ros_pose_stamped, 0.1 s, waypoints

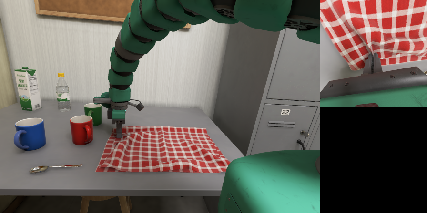R 556 405 22, 0 1 -100, -99 -11 0, 3. Camera -80 302 362, 95 -9 -31, -7 -99 8
pose: {position: {x: 0.5557, y: 0.4053, z: 0.0217}, orientation: {x: -0.744, y: 0.668, z: 0.002, w: 0.003}}
gripper: {position: 0.0026}

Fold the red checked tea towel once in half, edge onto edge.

pose: {position: {x: 0.5674, y: 0.4251, z: 0.0239}, orientation: {x: -0.710, y: 0.704, z: -0.002, w: -0.001}}
gripper: {position: 0.0000}
